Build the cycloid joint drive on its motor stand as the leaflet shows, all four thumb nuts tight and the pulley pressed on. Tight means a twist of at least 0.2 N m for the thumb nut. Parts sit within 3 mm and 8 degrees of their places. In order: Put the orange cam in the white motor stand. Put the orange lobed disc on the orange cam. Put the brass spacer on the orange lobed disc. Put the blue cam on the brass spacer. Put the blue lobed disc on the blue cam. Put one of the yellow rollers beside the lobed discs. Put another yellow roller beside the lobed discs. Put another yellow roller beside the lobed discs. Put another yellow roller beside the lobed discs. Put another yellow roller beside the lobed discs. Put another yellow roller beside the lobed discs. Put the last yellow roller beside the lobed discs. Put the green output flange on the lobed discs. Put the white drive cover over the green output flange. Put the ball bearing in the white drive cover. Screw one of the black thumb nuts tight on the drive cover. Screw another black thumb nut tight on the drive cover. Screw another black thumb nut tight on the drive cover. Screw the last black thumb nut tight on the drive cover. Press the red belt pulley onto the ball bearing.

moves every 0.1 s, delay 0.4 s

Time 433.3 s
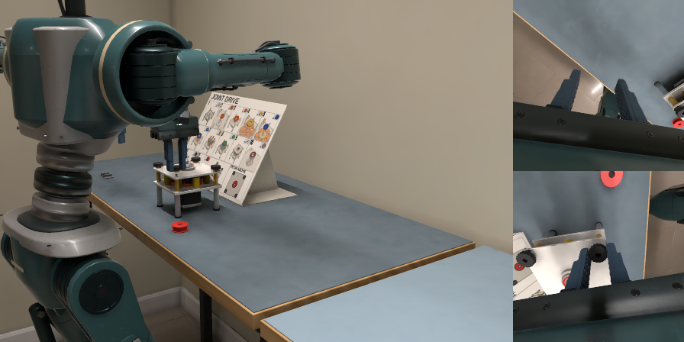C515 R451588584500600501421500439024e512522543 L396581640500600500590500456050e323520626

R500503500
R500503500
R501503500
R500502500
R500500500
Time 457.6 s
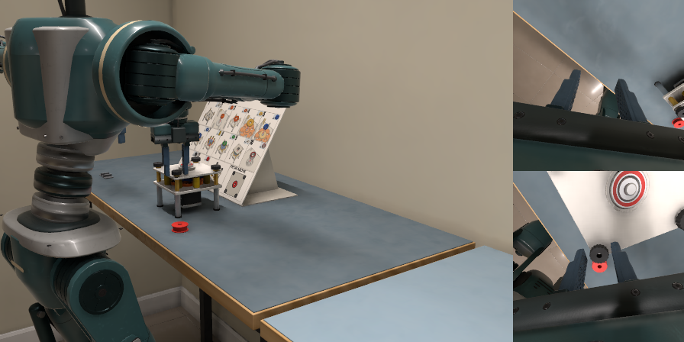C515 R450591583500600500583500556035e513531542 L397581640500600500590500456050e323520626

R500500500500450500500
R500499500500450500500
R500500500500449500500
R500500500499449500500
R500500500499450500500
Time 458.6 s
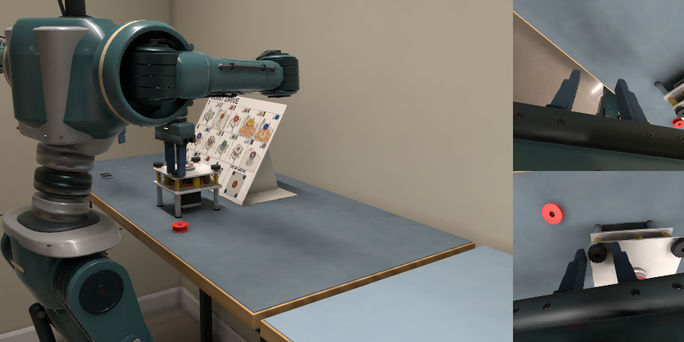C515 R450591584500600499419501559035e512526543 L396581640500600500590500456050e323520626

R500500500500452500500
R500500500500469500500
R500500500500489500500
hold
hold
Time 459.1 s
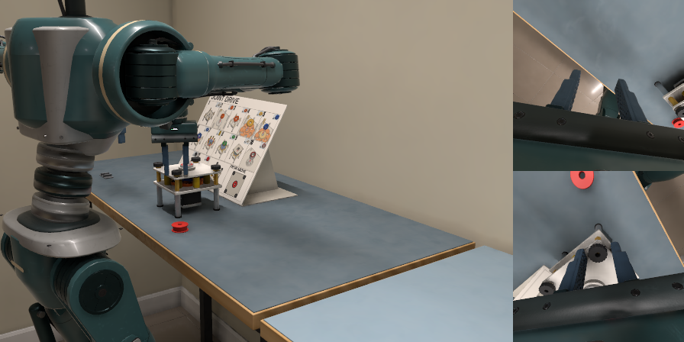C515 R450591584501600500405501469035e512524543 L396581640500600500590500456050e323520626

R500500500500500500497
hold
R500500500500500500497
hold
R500500500500501500497
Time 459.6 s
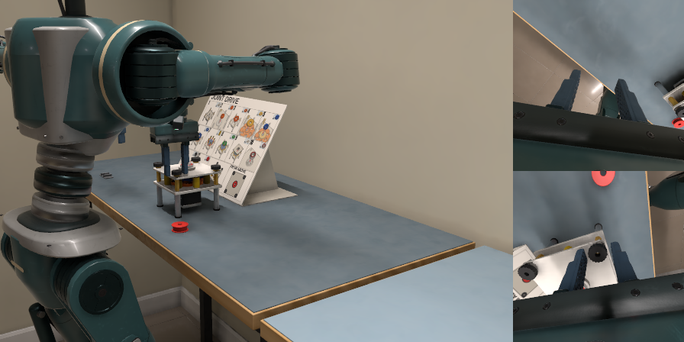C515 R450591584501600500413501451032e512524543 L397581640500600500590500456050e323520626

hold
R500500500500500500497
hold
R500500500500500500497
hold
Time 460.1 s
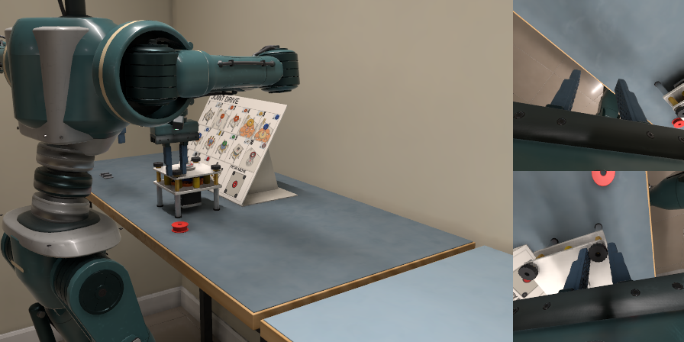C515 R450591584501600500412501452026e512524543 L397581640500600500590500456050e323520626

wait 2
R500500500500509500500
R500500500500527500500
R500501500500540500500
R500501500500545500500
R499501500500545500500
R499500500500545500500
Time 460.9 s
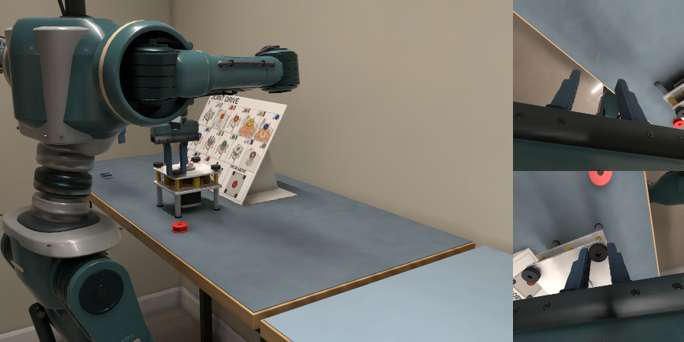C515 R451591584501600500405501469025e512524543 L397581640500600500590500456050e323520626

R499500500501546500500
R499500500501546500500
R498500500500545500500
R498500500500545501500
R498500500501546501500
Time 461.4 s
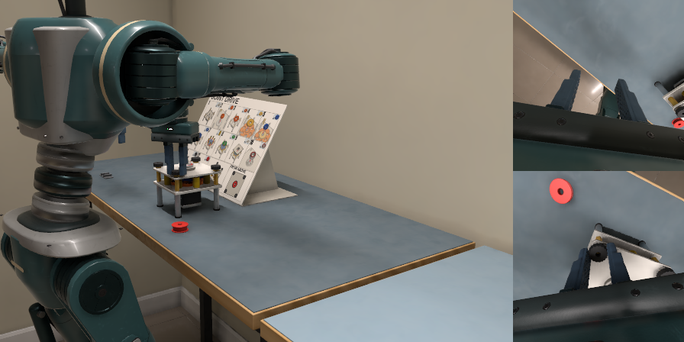C515 R451591584501600500414501552025e512526543 L397581640500600500590500456050e323520626

R498500500501546500500
R498500501500545500500
R498501501500545501500
R498500501501546501500
R498500501501545500500
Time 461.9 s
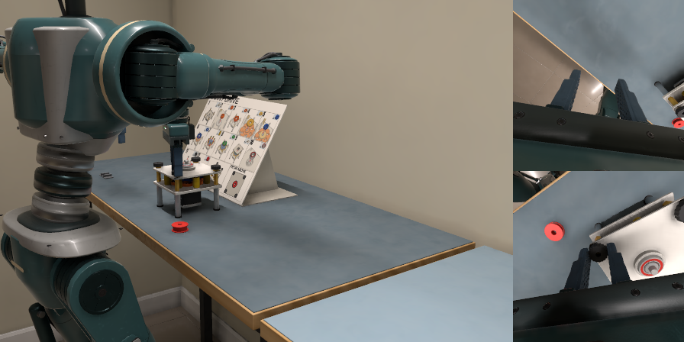C515 R451591583501600500485500599025e512528542 L397581640500600500590500456050e323520626

R498500502501545500500
R498500502501546500497
R498500502501546501500
R499500502501545501500
R499500501501545500500
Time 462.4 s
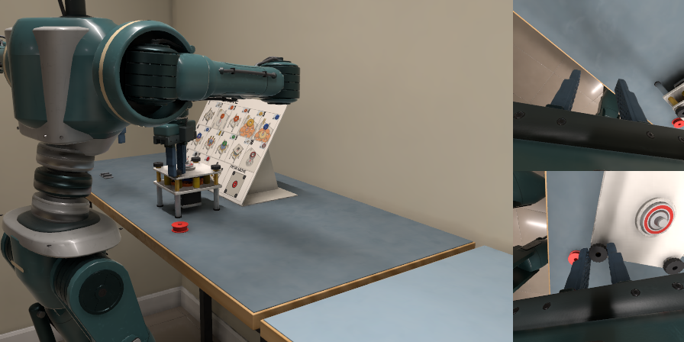C515 R451591583501600499565500576025e513531542 L397581640500600500590500456050e323520626

R499500500500546500497
R499500500500546500500
R499500500500546500500
R499500500500545500500
R499500500500545500500
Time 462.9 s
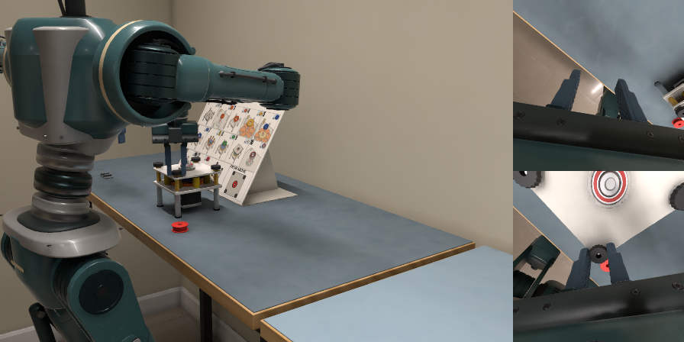C515 R450591584500600500600500499024e512534541 L397581640500600500590500456050e323520626

R499500500501546500500
R499500500501545500500
R498500501500545500500
R498500501500546500500
R498500501501545501500
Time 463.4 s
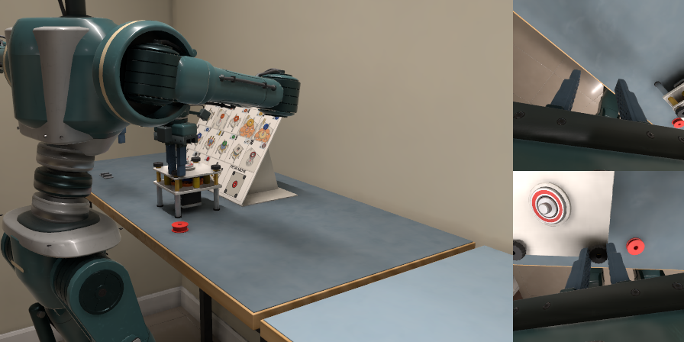C515 R450591584500600500564500423024e512537541 L397581640500600500590500456050e323520626

R498500501501533501500
R498500501500515500500
hold
hold
R500500500500500500500
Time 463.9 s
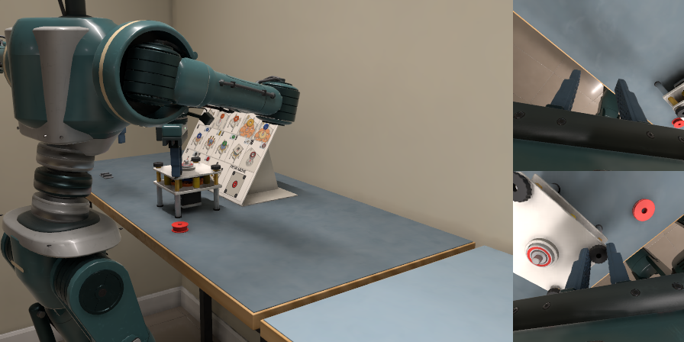C515 R451591584500600500490500400024e511541540 L397581640500600500590500456050e323520626

hold
hold
hold
R500500500500500500511
hold
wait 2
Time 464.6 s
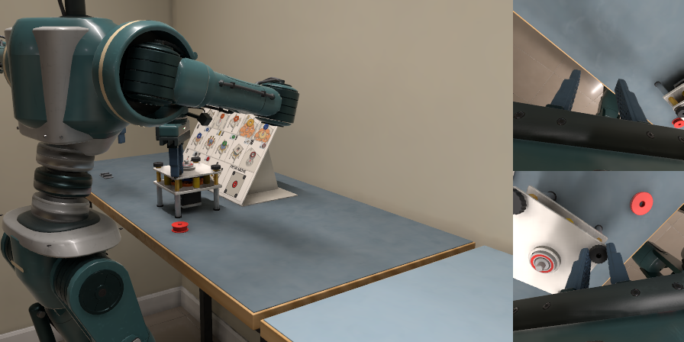C515 R451591584501600500486500401023e511541540 L396581640500600500590500456050e323520626

hold
R499500501500499501500
R498500502501497502500
R499500501501480502500
R500500500500459501500
R500500500500450500500
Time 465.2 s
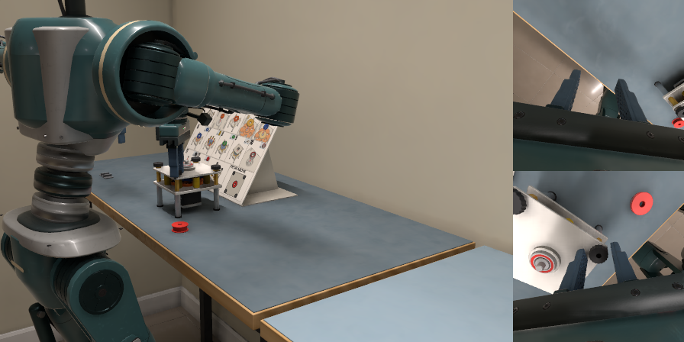C515 R450591584500600500487500401034e511541540 L397581640500600500590500456050e323520626

R499500500500448500500
R500500500500447500500
R500500499500447500500
R500500499500448500500
R500500500500448500500
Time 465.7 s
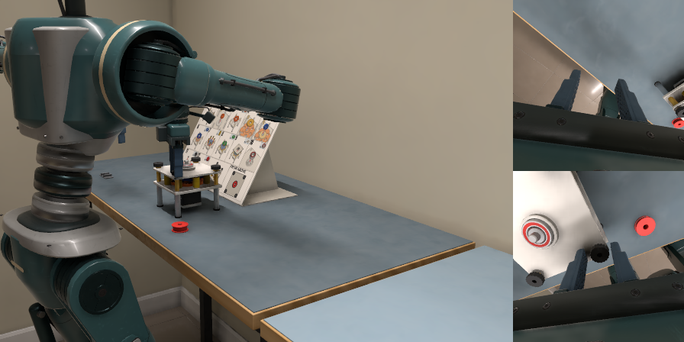C515 R450591584499600500555500416035e512538541 L396581640500600500590500456050e323520626

R500500501500447500500
R500500500500447500500
R500500500500448500500
R500500500500448501500
R500500500500448501500
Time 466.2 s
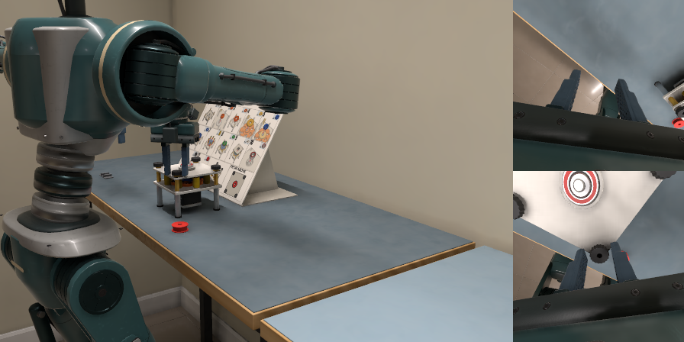C515 R450591584500600499600500501035e512534542 L397581640500600500590500456050e323520626

R500500500500447500500
R500499500500447500500
R500499500500447500500
R500500500500448500500
R500501500500448500500
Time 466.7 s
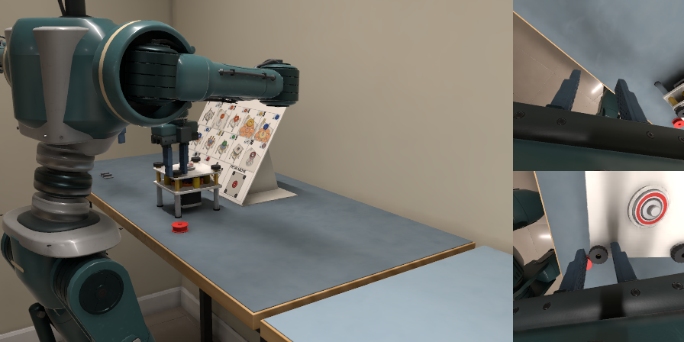C515 R450591583501600499553501585035e512531542 L397581640500600500590500456050e323520626

R500500500500447500500
R500499500500447500500
R500500500500447500500
R500500500500448500500
R501500500500448500500
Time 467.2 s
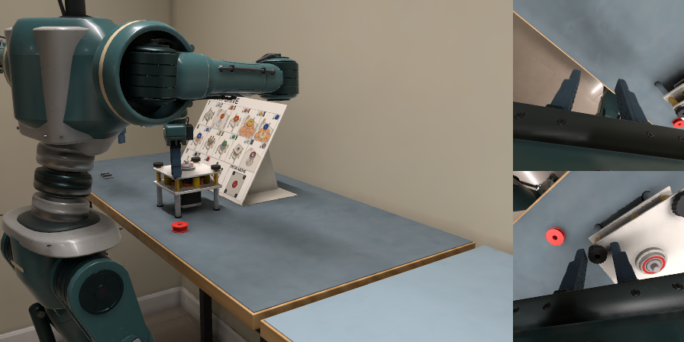C515 R450591584501600500458501591035e512528543 L397581640500600500590500456050e323520626

R501500501500450500500
R500500500500468500500
R500500500500488500500
R500500500
hold
